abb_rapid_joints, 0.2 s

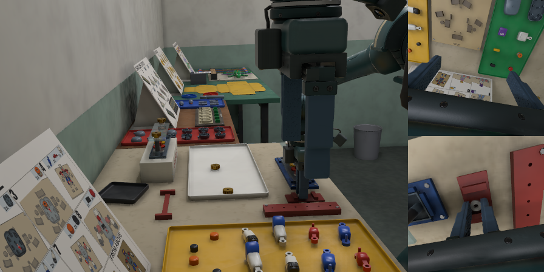R joints 53 56 -79 132 -118 88 -108, 302 -194 18, 0 0 -100, -3 100 0, 17. L joints -25 125 31 97 121 -88 23, 426 376 305, 0 0 -100, 0 100 0, 110. Torso joints 379. Base. Camera 514 790 429, 2 -97 -26, -100 -1 -4
T_ROB_R: MoveAbsJ [53.0,56.4,-78.8,131.9,-118.2,88.4,-107.9], vmax, fine, tool0;
T_ROB_R: g_MoveTo 17.0;
T_ROB_L: MoveAbsJ [-24.9,124.6,31.2,97.2,120.9,-87.9,23.3], vmax, fine, tool0;
T_ROB_L: g_MoveTo 110.0;
Set_torso [378.8];
Set_base [0.0,0.0,0.0];

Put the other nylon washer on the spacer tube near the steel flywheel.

T_ROB_R: MoveAbsJ [54.4,56.7,-77.7,133.1,-116.1,89.9,-107.4], vmax, fine, tool0;
T_ROB_R: g_MoveTo 0.0;
Set_base [0.0,-0.2,0.0];
